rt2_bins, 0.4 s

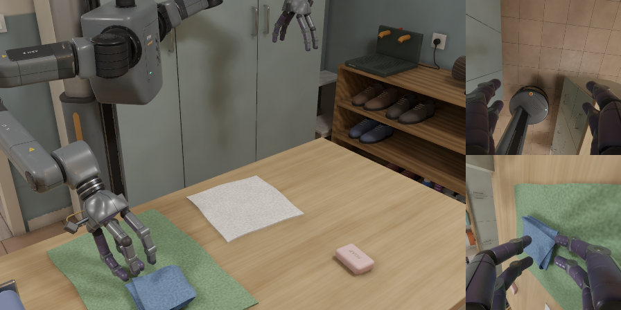R 295 -761 59, 58 -37 -72, -61 40 -69, 40, tips 22 -30 176, 22 30 176, -22 30 176, -22 -29 176. L 586 392 258, 0 0 -100, 76 -65 0, 151, tips 22 88 176, 22 -88 176, -22 -88 176, -22 88 176. Camera 628 -1549 759, -13 88 -46, 99 15 -1

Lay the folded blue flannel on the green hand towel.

0 125 130 169 138 146 129 169 128 121 128 128 135 128 128 134 128 128 121 128 128 128 128 128 128 128 0 128 128 128 128 128 128 128 128 128 128 128 128
